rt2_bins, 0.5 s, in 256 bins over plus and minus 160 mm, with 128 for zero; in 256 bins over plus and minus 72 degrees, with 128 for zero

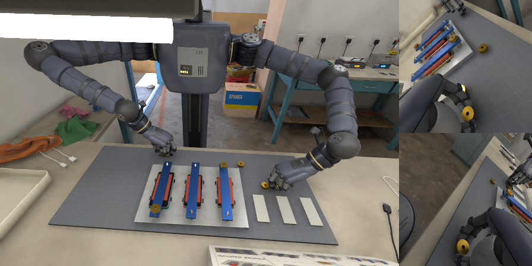R 354 -96 23, 0 0 -100, 0 100 0, 18, tips 14 28 124, 25 60 125, 7 62 125, -10 40 60, -21 39 54. L 488 325 23, 0 0 -100, 0 100 0, 18, tips 15 -29 124, 23 -62 125, 6 -62 125, -10 -40 60, -21 -40 54. Base. Camera 899 58 533, -80 -2 -60, -4 100 2

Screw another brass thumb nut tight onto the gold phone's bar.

0 137 131 143 128 128 134 247 129 130 127 128 126 128 127 127 128 128 129 126 127 130 125 141 109 150 128 128 146 246 128 127 128 128 128 128 128 128 128 127 127 126 128 127 126 128 128 128
